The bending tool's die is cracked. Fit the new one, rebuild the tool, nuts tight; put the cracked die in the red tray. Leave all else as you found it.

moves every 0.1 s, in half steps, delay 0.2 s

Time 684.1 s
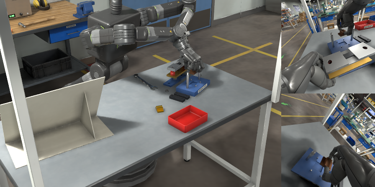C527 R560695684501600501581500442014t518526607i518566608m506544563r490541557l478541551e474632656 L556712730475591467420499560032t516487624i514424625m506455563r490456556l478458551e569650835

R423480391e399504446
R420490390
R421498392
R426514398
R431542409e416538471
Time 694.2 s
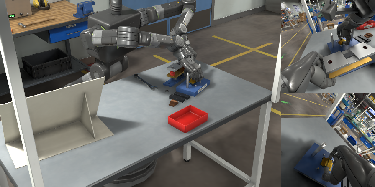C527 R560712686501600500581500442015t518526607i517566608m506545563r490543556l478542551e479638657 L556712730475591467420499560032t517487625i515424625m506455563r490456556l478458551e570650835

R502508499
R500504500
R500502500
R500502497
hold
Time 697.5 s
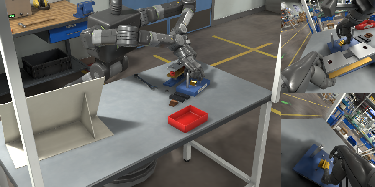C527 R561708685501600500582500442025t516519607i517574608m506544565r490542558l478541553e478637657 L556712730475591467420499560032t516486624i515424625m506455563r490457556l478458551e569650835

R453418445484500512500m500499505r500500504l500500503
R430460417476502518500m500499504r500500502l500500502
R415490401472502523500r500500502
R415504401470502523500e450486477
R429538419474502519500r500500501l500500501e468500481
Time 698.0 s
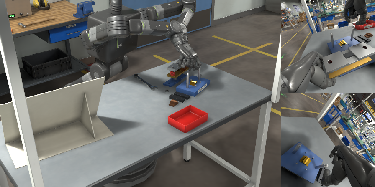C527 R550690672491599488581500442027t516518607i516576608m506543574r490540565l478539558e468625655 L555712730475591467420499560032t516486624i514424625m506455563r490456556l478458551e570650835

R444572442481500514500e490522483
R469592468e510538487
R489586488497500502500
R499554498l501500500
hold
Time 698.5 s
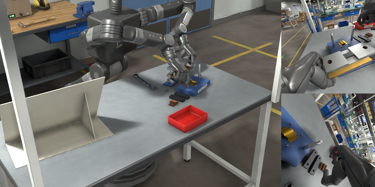C527 R536704655479594472581501441027t516518607i516576607m506543574r490540566l478539560e461627650 L556713730475591467420499560032t516486624i514424625m506455563r490456556l478458551e569650835

R498498501
hold
hold
Rt500500501i499501502
Rt501496508i498507510
Rt501486515i498518516
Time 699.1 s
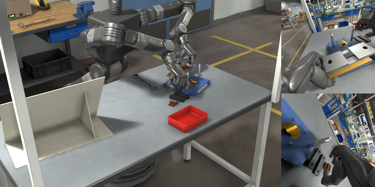C527 R537709655479594472581501441027t516518607i516576608m506543574r490540566l479539559e463631650 L556712730475591467420499560032t516486624i514424625m506455563r490456556l478458551e569650835

Rt500477515i500523513
Rt497477507i501516505
Rt499485500i501507500
Rt499494499i500503499
Rt500497499
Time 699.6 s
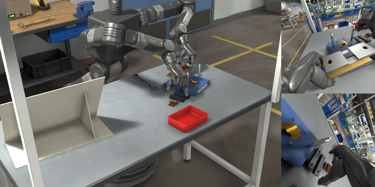C527 R537709655479594472581501441065t515492624i515602625m506543574r490540566l479539559e463631650 L556712730475591467420499560032t516486624i514424625m506455563r490456556l478458551e569650835

Ri500504499
hold
hold
hold
hold
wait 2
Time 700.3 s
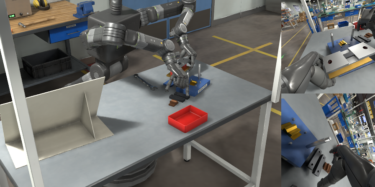C527 R537709655479594472581501441072t515488623i515606624m506543574r490540566l479539559e463631650 L556712730475591467420499560032t516486624i514424625m506455563r490456556l478458551e569650835

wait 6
R497516500t500503501i500497501
R499534498
R499542498
R499534498
R497520500
hold
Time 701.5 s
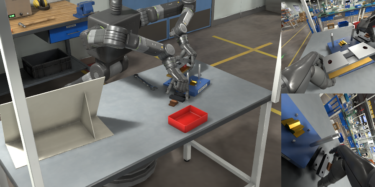C527 R537716655479594472581501441068t515490623i515603624m506543574r490540566l479539559e465634649 L556712730475591467420499560032t516486624i514424625m506455563r490456556l478458551e570650835

hold
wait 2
R496496501t500508501i500492501
hold
Rt500507500i500494500
Rt500505500i500496500
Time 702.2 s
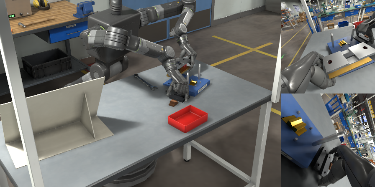C527 R537718655479594472581501441060t515495624i515597625m506543574r490540566l479539559e466636649 L556712730475591467420499560032t516486624i514424625m506455563r490456556l478458551e569650835

Rt500505500i500495500
Rt500506500i500499500
Rt500506501i500494501
Rt500518500i501482501m500500498r500500498l500500498
R497498500t501529499i502470499m500500497r500500497
Rt501532497i502467497m500500497r500500497l501500497
Rm500500497r500500497
Rm500500497r500500497l501500498
Rt502532497m500500497r500500497l500500498
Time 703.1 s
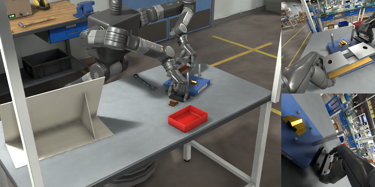C527 R537717655479594472581501441049t515503625i515592626m506543571r490540563l479539557e466636649 L556712730475591467420499560032t516486624i514424625m506455563r490456556l478458551e569650835

R497496500m500500497r500500497l500500498
R496492501
R496484501m500500497r500501497l500501498
R496476501
R497456500e493474508
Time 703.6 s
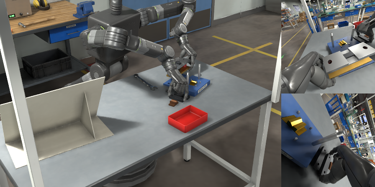C527 R536717655479594472581501441049t516503625i515591626m506543566r490540559l479539554e465635649 L556712730475591467420499560032t516486624i514424625m506455563r490456556l478458551e569650835

R499426498t501532497m500501498r499501499l500501499e486456511
R499390498
R496368498500502500500
R510362513m500501499r500502499l500501499
R529374538498500501500e514446539
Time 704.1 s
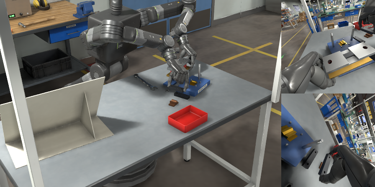C527 R536700655479594472581501441050t516503625i515591626m506544563r490542557l478541552e461627650 L556712730475591467420499560032t516486624i514424625m506455563r490456556l478458551e570650835

R554412572498498501500e553456557
R575454596500498500500e584476572
R579510601e597506569
R569556588500498500500e592530559
R546590561e574546539
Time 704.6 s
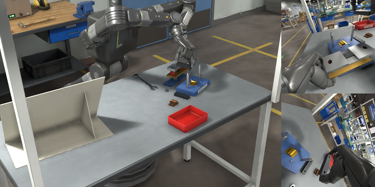C527 R548678670479594472581501441050t516503625i515591626m506545562r490543556l478542551e467616661 L555713730475591467420499560032t516486624i514424625m506455563r490456556l478458551e569650835

R520614530e552556516
R502608509e535552504
R494580499e522548493
R496546501e510542487
R496520501e504534485
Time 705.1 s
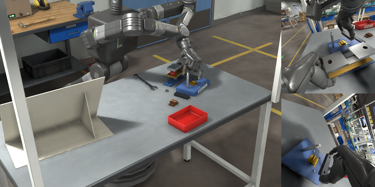C527 R557702681478593472581501442050t516503625i515591626m506545562r490543556l478542551e485627669 L556712730475591467420499560032t516486624i515424625m506455563r490456556l478458551e570650835

Rt500532497
hold
R497496500
hold
hold
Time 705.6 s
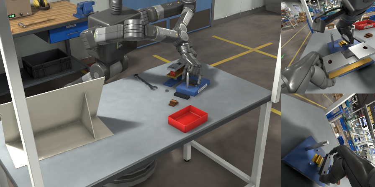C527 R557707681479594472582501442050t515503625i515591626m506545562r490543556l478542551e486633667 L556712730475591467420499560032t516486624i514424625m506455563r490456556l478458551e570650835

R498500497502500499500
R498504497
R496504498502500499500
R498502501
R500500503
R500500503
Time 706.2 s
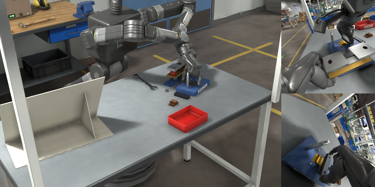C527 R557708680479594473581501442050t515503625i515591626m506545562r490543556l478542551e486634666 L556712730475591467420499560032t516486624i514424625m506455563r490456556l478458551e570650835

R498500501
R498500501
hold
hold
R500498500
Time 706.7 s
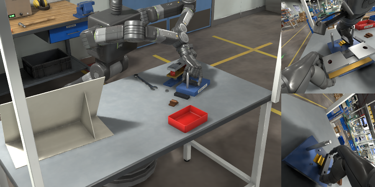C527 R557709681479594473581501442050t515503625i515591626m506545562r490543556l478542551e486634667 L556712730475591467420499560032t516486624i514424625m506455563r490456556l478458551e570650835

hold
R497498502
hold
R496498501
R496498498
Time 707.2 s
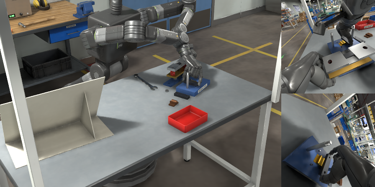C527 R557709681479594473581501442050t515503625i515591625m506545562r490543556l478542551e486634667 L556712730475591467420499560032t516486624i514424625m506455563r490456556l478458551e570650835

hold
R497498500
hold
R498500501
hold
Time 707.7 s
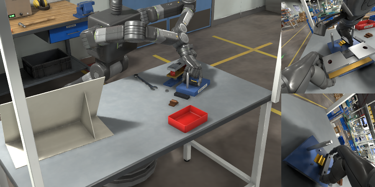C527 R557710681479594473582501442050t515503625i515591625m506545562r490543556l478542551e486635667 L556712730475591467420499560032t516486624i514424625m506455563r490456556l478458551e570650835

R497498500
hold
hold
R497498500
R497500500
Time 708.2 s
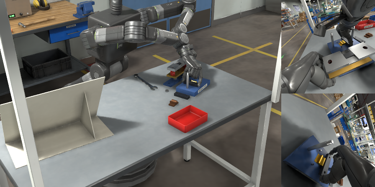C527 R557710681479594473581501442050t515503625i515591625m506545562r490543556l478542551e487635667 L556712730475591467420499560032t516486624i514424625m506455563r490456556l478458551e570650835

R497502500
R497502500
hold
hold
hold
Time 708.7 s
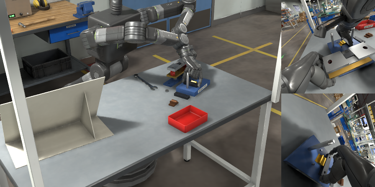C527 R557711681479594473581501442050t515503625i515591625m506545562r490543556l478542551e487636667 L556712730475591467420499560032t516486624i514424625m506455563r490457556l478458551e570650835

Rt500517500i501484500
Rt500499500i500499500
Ri500501500
R496492498t500499500i500501500
R496482498t500499500i500502500
R497470500t500498500i500502500
R497450500t500492500i500508500m500499504r500498504l501498502
R493434490503500498500m500498507r500499503l500499503
R467434457516500488500m500499508r500498506l501498506e430466447
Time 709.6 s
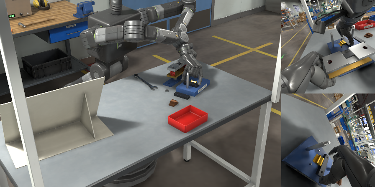C527 R557707681480594473582501442057t515498625i515596625m506545562r490543556l478542551e486634667 L556712730475591467420499560032t516486624i514424625m506455563r490457556l478458551e570650835

R439452423530502477500m500500506r500500504l500499504e383484405
R424488402538502471500t500499500m500500505r500500504e351516385
R425522407538502471500r500500502l500500502e357546397
R451554442525500484500r500500502e410556437
R479564478511500492500e470546473
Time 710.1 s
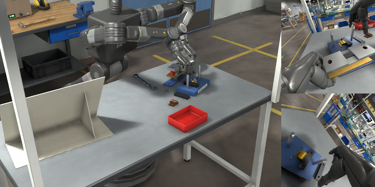C527 R546698666495600493581500442065t515491624i515600625m506543573r490541563l478540557e465630651 L555712730475591467420499560032t516486624i514424625m506455563r490457556l478458551e570650835

R497548500r500499501l501500501e502526493
R498522501r500499501
Rr500499501
Rl500499501
hold
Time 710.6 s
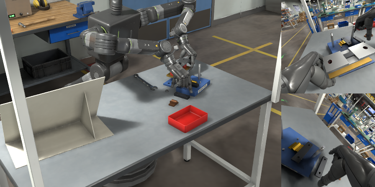C527 R543709661501600501581500442065t515491624i515600625m506543574r490540565l479540559e454639642 L556712730475591467420499560032t516486624i514424625m506455563r490456556l478458551e570650835

hold
R501516502t500499500i500503499
R501534502
R500542503
R498536501
R498520501
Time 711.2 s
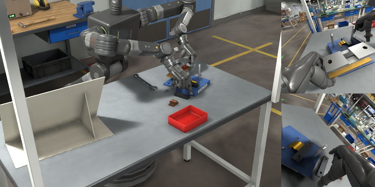C527 R543712661501600501581500441066t515490624i515601625m506543574r490540566l479539560e455641642 L555712730475591467420499560032t516486624i514424625m506455563r490456556l478458551e570650835

hold
hold
Rt500504500i500499500
Rt500506500i500496500
Rt500505501
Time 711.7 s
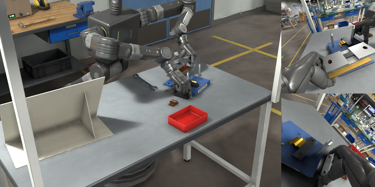C527 R543717662501600501581500441066t515490624i515601625m506543574r490540566l479539560e456644642 L555712730475591467420499560032t516486624i514424625m506455563r490456556l478458551e570650835

Ri500502499
Ri500507498
R496498501t500500499
Rt500501500i500501500
Rt500514502i500486502m500500498r500500498l500501498
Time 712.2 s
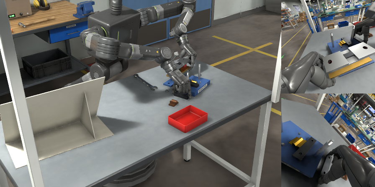C527 R543717662501600501581500441058t515497625i515596626m506543574r490540566l479539560e456644642 L556712730475591467420499560032t516486624i514424625m506455563r490456556l478458551e570650835

Rt500501500i500503499m500500501r500500501l500501500
Rt500497499i500507498m500500501r500500501
Rt500508501i500495501m500500499r500500499l501500500
Rt501523500i501477502m500500497r500500497l501500497
Rt501531499i501469501m500500497r500500497
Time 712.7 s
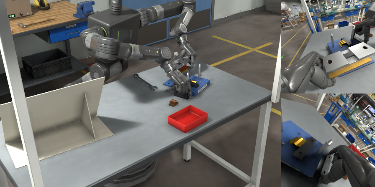C527 R543717662501600501581500441057t515498625i515598626m506543574r490540566l478539559e456644642 L556712730475591467420499560032t516486624i514424625m506455563r490456556l478458551e570650835

Ri502472500m500500497r500500497
Rm500500497r500500497l500500498
Rm500500497r500500497l500500498
Rt501529498m500500497r500500497l501501498
Rm500500497r500501497l501501498
hold
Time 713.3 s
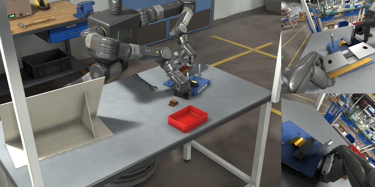C527 R543718662501600501581500441049t515503626i515592627m506543569r490540561l479540555e456644642 L556712730475591467420499560032t516486624i514424625m506455563r490456556l478458551e570650835

Rm500500497r500501498l500500498
hold
R497496500
R498492501t502528498m500501499r499501499l500501499
R498486501
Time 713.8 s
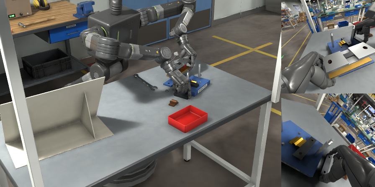C527 R543718662501600501581500441049t515503626i515592627m507544564r491541557l479540552e456644642 L556712730475591467420499560032t516486624i514424625m506455563r490456556l478458551e570650835

R498478501
R496468501r500502499e499478506
R497444500500502500500
R497416500
R498390501
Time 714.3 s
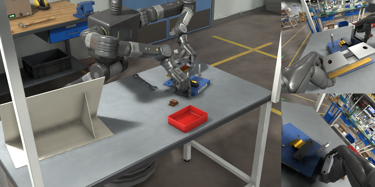C527 R543713662501600501581500441050t515503625i516592627m507544563r490543556l478542551e455642642 L556712730475591467420499560032t516486624i514424625m506455563r490456556l478458551e569650835

R504378512e492444516
R527390540500498500500e527442532
R551416571
R567458595
R574488605e597488562
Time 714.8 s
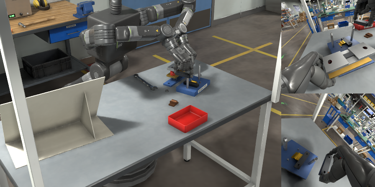C527 R546687666501600501581500441050t515503625i516592627m507544563r490543556l478542551e454630646 L555712730475591467420499560032t516486624i514424625m506455563r490457556l478458551e569650835

R571522601500498500500e597502565
R560546583
R536574548
R512588516
R499578498e518542497
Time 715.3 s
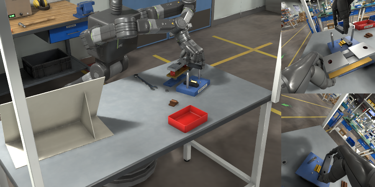C527 R564691690500600501582501442050t515503625i516592627m507544563r490543556l478542551e477628660 L556712730475591467420499560032t516486624i515424625m506455563r490456556l478458551e570650835

R495554496e508524497
R496526501t503529498
R496508501
hold
hold
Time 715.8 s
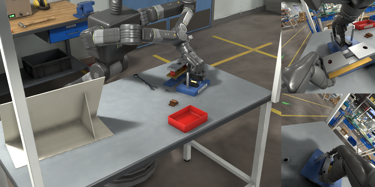C527 R564706691500600501582500442050t516503625i516592627m507544563r490543556l478542551e482636661 L556712730475591467420499560032t516486624i514424625m506455563r490456556l478458551e570650835

R496502501
R496504501498500501500
R496506501
R496504501
hold
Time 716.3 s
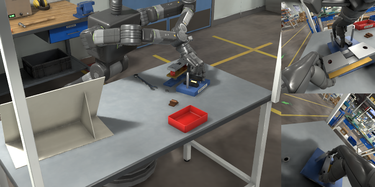C527 R564707691500600500582500442050t517503625i516592627m507544563r490543556l478542551e482636661 L556712730475591467420499560032t516486624i514424625m506455563r490456556l478458551e570650835

R496498498t500529498
R496498498
R496500498
R497500500
hold
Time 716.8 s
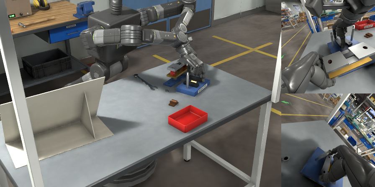C527 R564709691499600500582500442050t516503625i516592627m507544563r490543556l478542551e482637661 L556712730475591467420499560032t516486624i514424625m506455563r490456556l478458551e570650835

hold
R496496498
hold
R494496499
R495496504
